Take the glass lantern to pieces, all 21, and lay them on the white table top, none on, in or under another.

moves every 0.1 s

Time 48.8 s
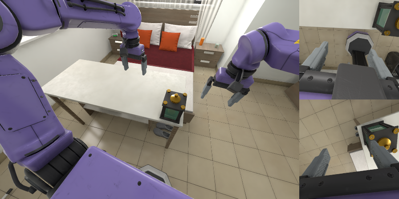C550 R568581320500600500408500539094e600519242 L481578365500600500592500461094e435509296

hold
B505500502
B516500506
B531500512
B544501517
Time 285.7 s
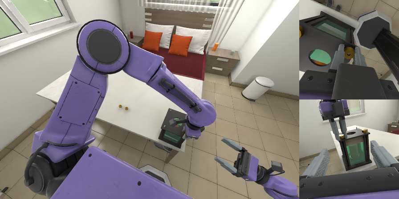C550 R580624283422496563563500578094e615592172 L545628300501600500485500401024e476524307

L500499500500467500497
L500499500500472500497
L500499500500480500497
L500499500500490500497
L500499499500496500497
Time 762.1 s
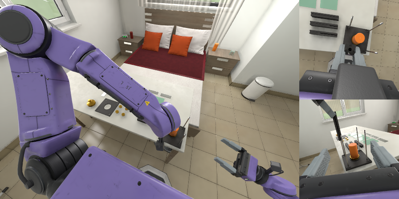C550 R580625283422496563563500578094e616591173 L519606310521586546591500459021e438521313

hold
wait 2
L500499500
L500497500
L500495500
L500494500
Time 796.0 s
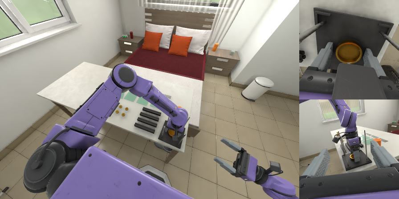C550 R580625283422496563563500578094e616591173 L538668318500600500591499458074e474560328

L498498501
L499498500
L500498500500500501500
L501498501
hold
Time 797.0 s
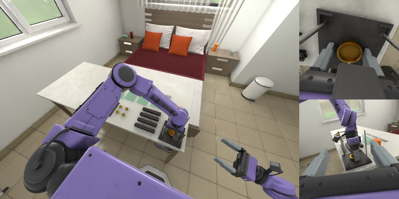C550 R580625283422496563563500578094e616591173 L538667319499600500591501459064e474559328

hold
L500500500500500500495
hold
L499500500500500500495
hold
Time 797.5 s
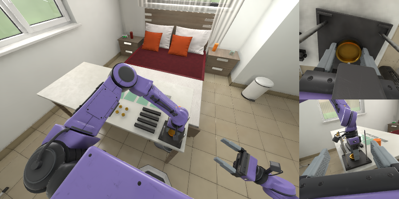C550 R580625283422496563563500578094e616591173 L538667319500600500591500459057e474559327

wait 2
L499499500500500500495
hold
L499498500
L499497500
L499496500
L499495500
L499494500
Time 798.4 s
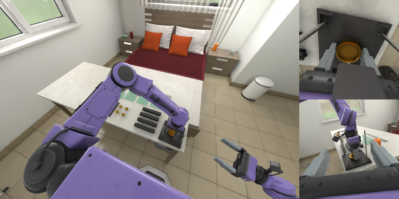C550 R580625283422496563563500578094e616591173 L538666319500600500591500459057e473559327

L499494500
L499494500
L499495500
L500495500
hold
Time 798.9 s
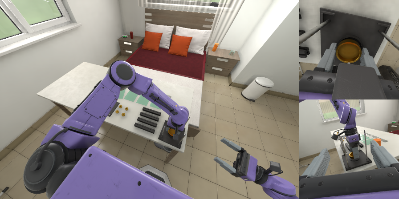C550 R580625283422496563563500578094e616591173 L538664319500600500591501459057e473557327

hold
hold
L500494500
L500489500
L500478500e493489500
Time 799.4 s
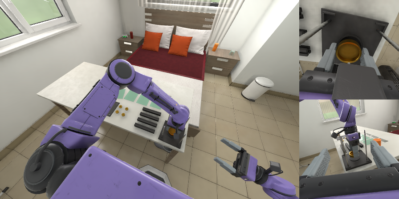C550 R580625283422496563563500578094e616591173 L538662319500600500591500459057e472555327

L499469499e488484500
L500460499500501500500e486479499
L500456499e486476497
L496455502e483475497
L489459505
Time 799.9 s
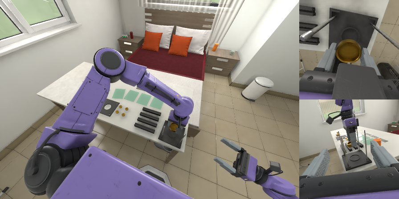C550 R580625283422496563563500578094e616591173 L537644319500600500591500459057e466547327

L476472512
L464487517e462491504
L457497520e457497506
L455500521e456500505
L455500520e456500502
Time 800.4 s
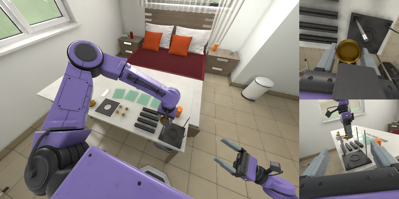C550 R580625283422497563563500578094e616591173 L521638327500600500591500458057e450542328

L456500520500500500500
L457501522
L458504525
L460508529500499501500e463512499
L463511532e467514499
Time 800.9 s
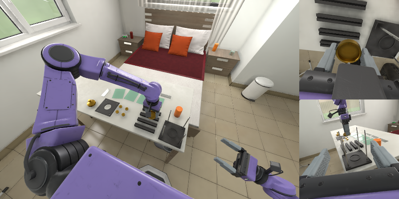C550 R580625283422496563563500578094e616591173 L504640336501600500591500459057e431543327

L464512535500498501500e470515498
L465511537
L466511535500498500500
L467512534
L468513533500498500500
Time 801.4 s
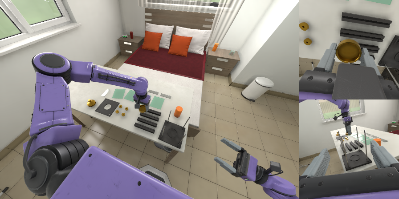C550 R580625283422497563563500578094e616590173 L488645352500600500592500461057e419550326

L468513534e484515498
L468512535e485515498
L469512535501499500500e489515499
L473520529501499500500e496515502
L479529522e502517505
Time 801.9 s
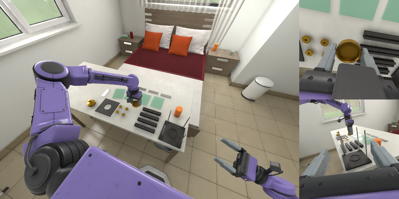C550 R580625283422497563563500578094e616591173 L474652367500600500593499463057e413556325

L487536513e505517506
L494536507e508517507
L498529502
L500519500
L501509499500499500500
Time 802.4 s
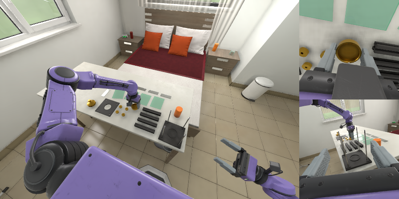C550 R580625283422497563563500578094e616591173 L470667371500600500593500463057e416563328

hold
hold
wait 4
L500501499
L500502499
L500503499
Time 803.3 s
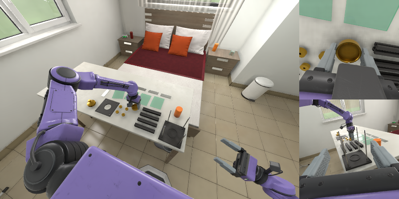C550 R580625283422497563563500578094e616591173 L470668371500600500593500464057e417564328

L501503499
hold
L501502499501500500500
L501502500
L501502500
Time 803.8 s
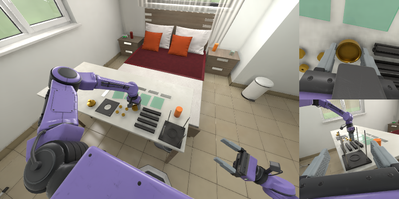C550 R580625283422497563563500578094e616591173 L471669370500600500593500464057e417564329

L500502500
L500502500
L500502499
L500502499
L500502499
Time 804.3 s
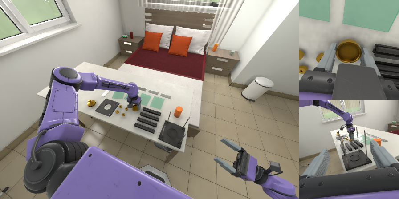C550 R580625283422497563563500578094e616591173 L471670370500600501593500464057e418565329

L500502499
hold
hold
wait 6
L500500500500500500514
L500500500500500500512
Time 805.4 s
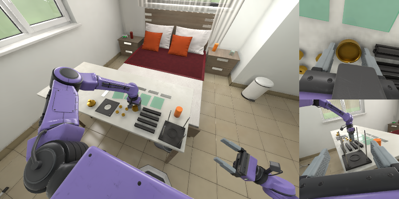C550 R580625283422497563563500578094e616591173 L471671370500600501593500464071e418565329

hold
hold
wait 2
L500493500
L500484500
L500470499
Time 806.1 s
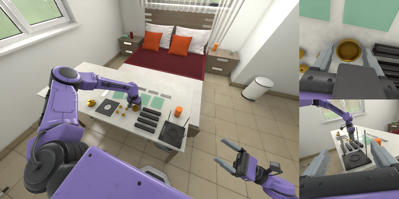C550 R580625283422497563563500578094e616591173 L471669370500600501593500464069e417564328

L499460497500500500503
L498451495e481480487
L497447493500500500503e480480485
L497444489e479480483
L496443485499500501504e479481482
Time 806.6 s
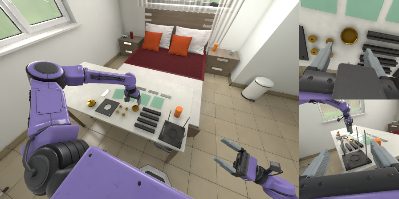C550 R580625283422496563563500578094e616591173 L470647368501600501593500464075e409555323

L495442483e479484481
L494443483499500501503
L494444483
L494444484499500500504
L494444483
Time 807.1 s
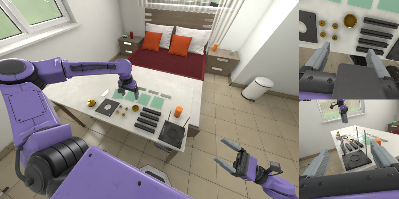C550 R580625283422496563563500578094e616591174 L468624361500600501593500464086e400548313

L493444482499500501503e486490482
L492444482
L493444483499500501503
L494446484e493491487
L495450485e494497492
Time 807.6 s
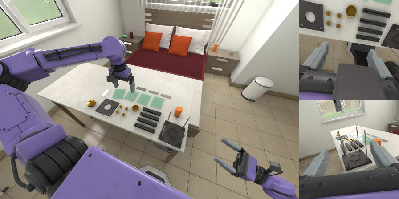C550 R580625283422496563563500578094e616591174 L465596353500600501593500464092e395543306

L496461487e496500495
L498474491e498500498
L499486495
hold
hold
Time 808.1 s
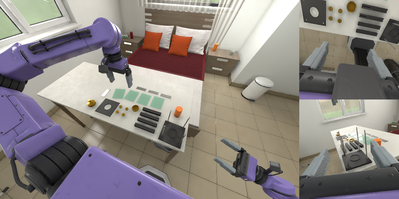C550 R580625283422496563563500578094e616591173 L464585349500600500593500464092e394543304

L500500500500500500500
hold
hold
hold
hold
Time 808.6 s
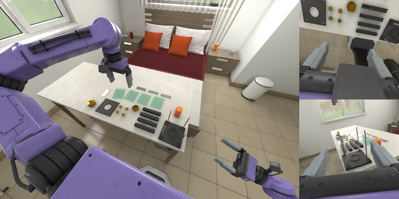C550 R580625283422497563563500578094e616591173 L464585349500600501593500464092e394543304

hold
hold
hold
hold
hold
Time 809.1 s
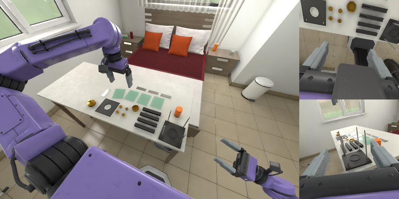C550 R580625283422497563563500578094e616591173 L464585349500600500593500464092e394543304

done
